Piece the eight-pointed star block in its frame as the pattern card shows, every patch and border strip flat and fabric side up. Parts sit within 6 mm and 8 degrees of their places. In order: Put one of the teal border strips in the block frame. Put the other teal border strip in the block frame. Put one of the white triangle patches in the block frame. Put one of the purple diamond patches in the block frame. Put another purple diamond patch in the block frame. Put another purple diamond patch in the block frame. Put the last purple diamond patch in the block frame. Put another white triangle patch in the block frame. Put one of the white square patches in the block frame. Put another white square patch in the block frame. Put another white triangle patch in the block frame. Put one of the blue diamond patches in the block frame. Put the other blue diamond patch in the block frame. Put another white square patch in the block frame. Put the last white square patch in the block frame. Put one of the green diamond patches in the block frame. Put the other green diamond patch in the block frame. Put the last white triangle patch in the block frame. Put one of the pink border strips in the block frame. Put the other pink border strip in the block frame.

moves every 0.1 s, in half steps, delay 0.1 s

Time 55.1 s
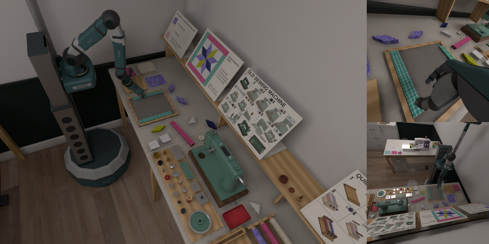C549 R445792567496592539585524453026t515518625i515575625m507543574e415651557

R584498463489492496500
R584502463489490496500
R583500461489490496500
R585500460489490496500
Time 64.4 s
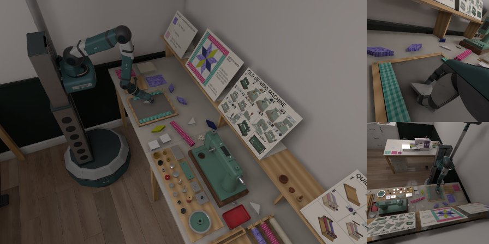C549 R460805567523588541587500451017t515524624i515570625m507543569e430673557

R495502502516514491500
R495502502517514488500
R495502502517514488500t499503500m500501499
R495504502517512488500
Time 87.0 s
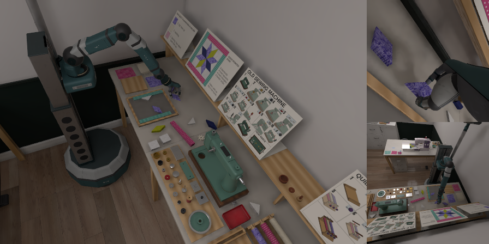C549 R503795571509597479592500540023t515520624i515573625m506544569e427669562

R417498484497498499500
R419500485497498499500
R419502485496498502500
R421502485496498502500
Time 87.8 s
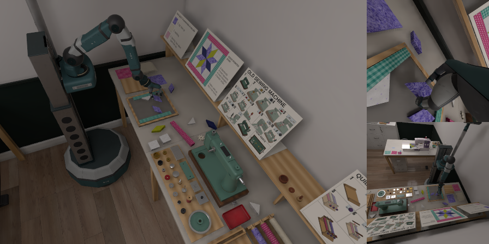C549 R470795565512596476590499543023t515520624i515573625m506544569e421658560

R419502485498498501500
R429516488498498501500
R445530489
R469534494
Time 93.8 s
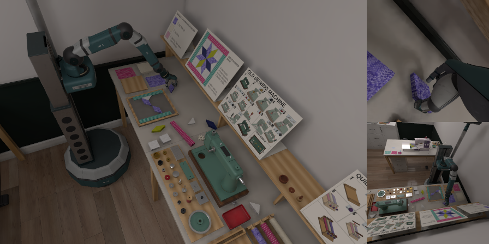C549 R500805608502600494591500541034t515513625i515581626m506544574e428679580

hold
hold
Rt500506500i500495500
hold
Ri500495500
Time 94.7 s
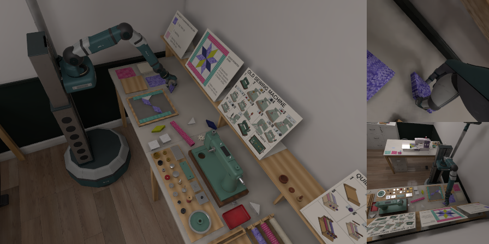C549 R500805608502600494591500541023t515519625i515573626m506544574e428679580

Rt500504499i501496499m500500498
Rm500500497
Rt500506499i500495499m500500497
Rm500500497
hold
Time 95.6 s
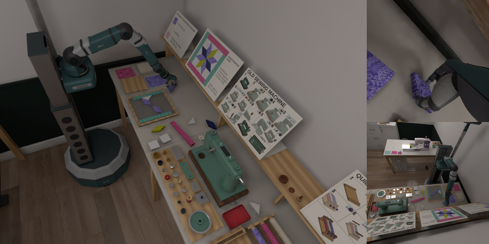C549 R500803608503600494591500541023t515520624i515572625m506544569e427676580

R491444484503506501500
R484456468507516501500
R477478453512522501500
R473494444512526503500
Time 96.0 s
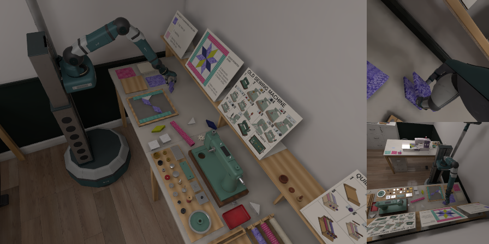C549 R498794604502600498594499534023t515520624i515572625m506544569e424667576

R472500442512528503500
R473502444514528502500
R471502445513526501500
R471500445513526501500
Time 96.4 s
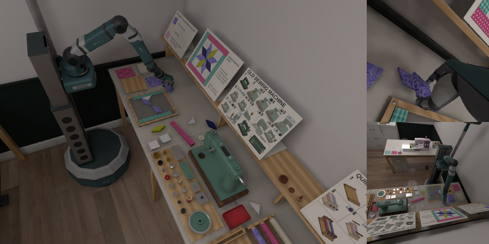C549 R492793593501600508599498515023t515520624i515572625m506544569e423664570

R470500443513526501500
R473502444512526501500
R474502446513526501500
R472500447513528501500
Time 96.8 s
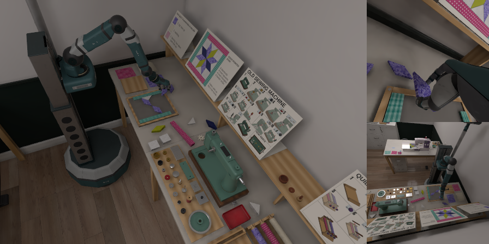C549 R486793582503599517600497495023t515520624i515572625m506544569e423661565

R470500448513528501500
R472502447513526501500
R476508450511526500500
R480526461509520500500
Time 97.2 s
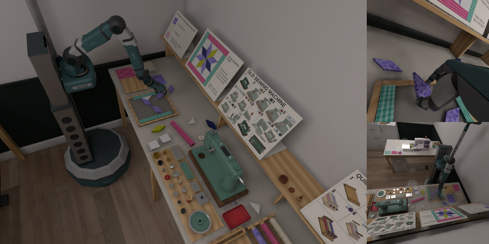C549 R480794572508596526597499476023t515520624i515572625m506544569e422660559

R486544473506514499500
R494544487
R498534495
R498520496
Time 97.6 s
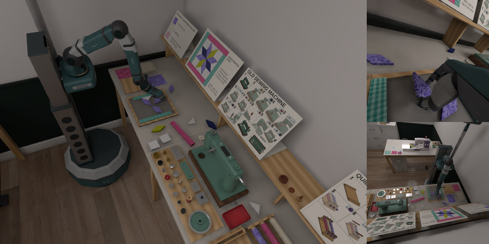C549 R478801568510595529595500468023t515520624i515572625m506544569e427667557

R498510496
R497508497
R495510498
R494510496500502500500
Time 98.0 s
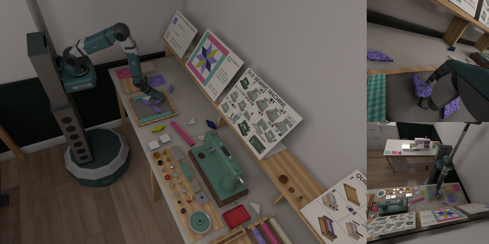C549 R477804567510595529595500467023t515520624i515572625m506544569e428669557

R495506493
R495504493
hold
hold
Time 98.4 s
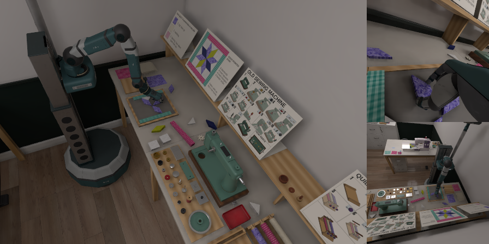C549 R476805566510595529594500467023t515520624i515572625m506544569e428669557

hold
R499500498
R497500497
R494500496
R494500496500502500500
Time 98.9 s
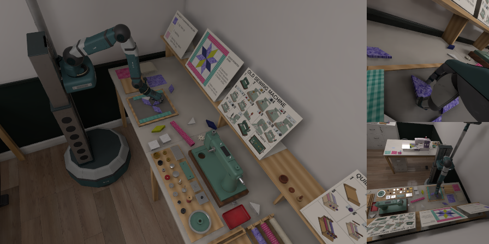C549 R476805565511595528594500467023t515520624i515572625m506544569e428669556

hold
R497500497
hold
hold
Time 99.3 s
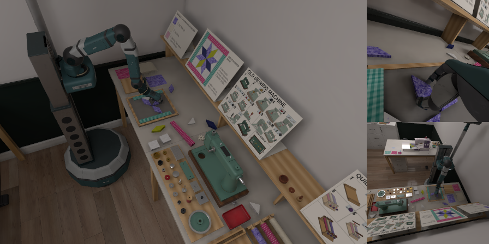C549 R475805565511595529594500466023t515520624i515572625m506544569e428669556

hold
Rt500502500i501497500
Rt500501500i500499500
Rt500498500i500502500
Rt500496500i500504500
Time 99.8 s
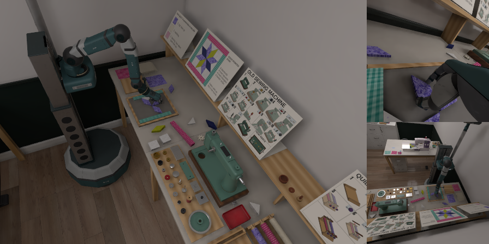C549 R475805565511595529594500466024t515519624i515573626m506544569e428669556

Ri500504500
Rt500498500i500503500m500500501
Rm500500503
Rm500500504
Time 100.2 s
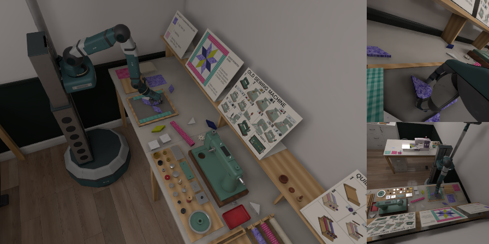C549 R475805565511595529594500466029t515516624i515577626m506544570e428669556

hold
Rm500500502
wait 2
R501482502
R502464504
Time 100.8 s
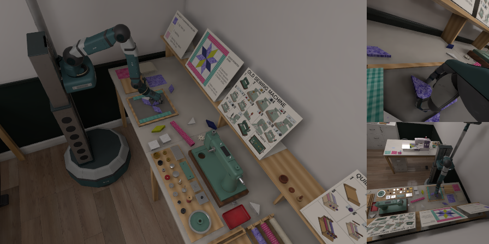C549 R475805565511595529594500466030t515516624i515578626m506544574e428668556

R505450511498496501500
R509448520495490502500t500497500i500503500
R520464535492482501500
R528482549489476500500
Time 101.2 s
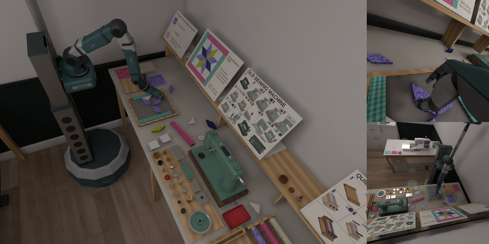C549 R476795567509596527596500471032t515515624i515579626m506544574e422660558

R533496555487472501500
R533498555487472501500
R531498556487472499500
R531498556487474499500
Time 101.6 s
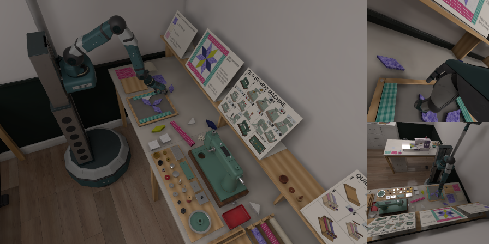C549 R483794578504598519599498490034t515513624i515580626m506544574e423661564

R530500559488474499500
R531502561488474499500
R533500560487472499500
R533500560487472499500
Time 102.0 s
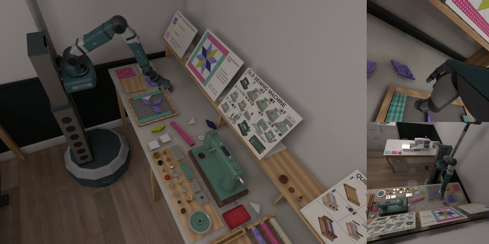C549 R489794590501599510600498509034t515513624i515580626m506544574e423664570

R531498561488474499500
R528500560488474499500
R528508560488474499500
R530520557488476499500
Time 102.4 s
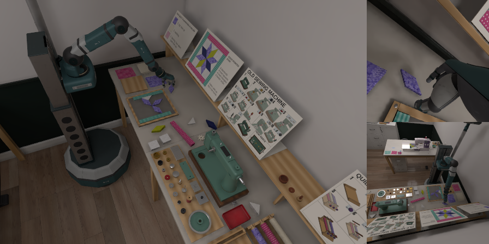C549 R496795601500600501596499529034t515513624i515580626m506544574e424669576

R520544539493484499500
R509562520497492499500
R501556506
R501538502
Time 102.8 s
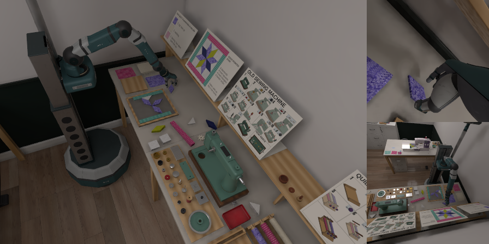C549 R500804608501600496592501538034t515513624i515580626m506544574e428679580

R500520500
hold
hold
R499502498500500500500i501501500
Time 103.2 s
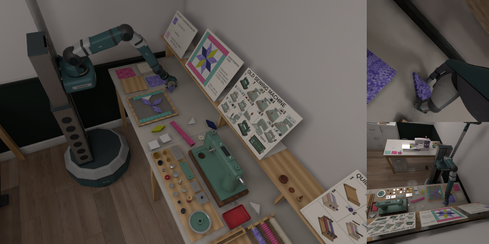C549 R500808608502600496592500538033t515513624i515580625m506544574e429681580

R499500498
hold
Rt500505500i500495500
hold
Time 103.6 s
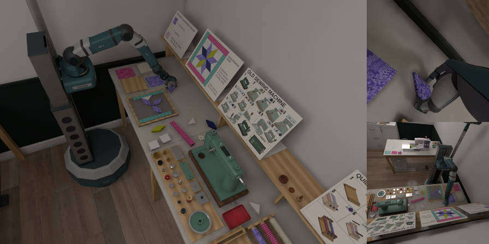C549 R500808608502600496592500538033t515514624i515580625m506544574e429681580

hold
R500500500t500504500i500495500
Rt500504500i500495500
Rt500504500i500495500
